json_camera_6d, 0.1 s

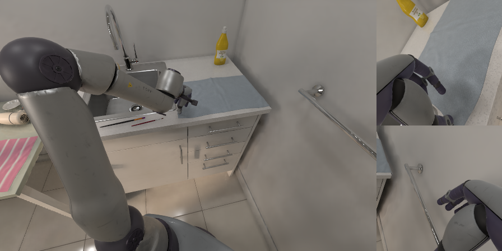R 409 0 289, 0 66 75, 62 -59 52, 106, tips 16 -12 136, 28 115 137, 5 116 138, -18 116 134. L -27 -85 730, -14 57 81, -38 72 -58, 16, tips 17 -24 137, 25 -78 138, 5 -36 98, -11 -30 88. Head 27 49. Camera 1442, 0 -66 -75
{"right": {"position": [0.409, 0.000, 0.289], "rotation": [-0.783, -0.467, 0.411, 0.622, -0.587, 0.518], "gripper": 0.106, "thumb": [0.016, -0.012, 0.136], "index": [0.028, 0.115, 0.137], "middle": [0.005, 0.116, 0.138], "ring": [-0.018, 0.116, 0.134]}, "left": {"position": [-0.027, -0.085, 0.730], "rotation": [0.915, 0.387, -0.116, -0.379, 0.721, -0.579], "gripper": 0.016, "thumb": [0.017, -0.024, 0.137], "index": [0.025, -0.078, 0.138], "middle": [0.005, -0.036, 0.098], "ring": [-0.011, -0.030, 0.088]}, "head": [0.469, 0.848]}

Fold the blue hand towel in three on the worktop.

{"right": {"position": [0.409, 0.000, 0.289], "rotation": [-0.783, -0.467, 0.411, 0.622, -0.587, 0.518], "gripper": 0.106, "thumb": [0.016, -0.012, 0.136], "index": [0.028, 0.115, 0.137], "middle": [0.006, 0.116, 0.138], "ring": [-0.018, 0.116, 0.134]}, "left": {"position": [-0.027, -0.075, 0.741], "rotation": [0.916, 0.382, -0.121, -0.378, 0.724, -0.577], "gripper": 0.017, "thumb": [0.017, -0.024, 0.137], "index": [0.025, -0.078, 0.138], "middle": [0.005, -0.036, 0.098], "ring": [-0.011, -0.031, 0.088]}, "head": [0.467, 0.849]}
